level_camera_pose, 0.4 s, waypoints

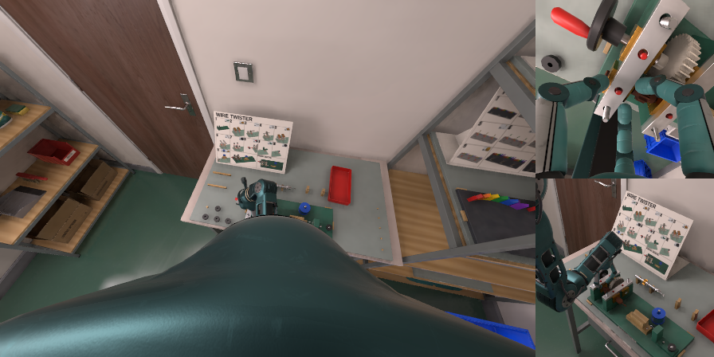R -76 802 298, 0 100 0, 98 0 -19, 35, tips 0 -29 153, 20 12 150, -22 13 153. Base. Camera 912, 0 87 50, 100 0 0
R481700324500600500598500481035t500500500i500500500m500500500 B500500500

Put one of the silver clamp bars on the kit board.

R481695326503600503600498492040t500501500i504502502m497502500
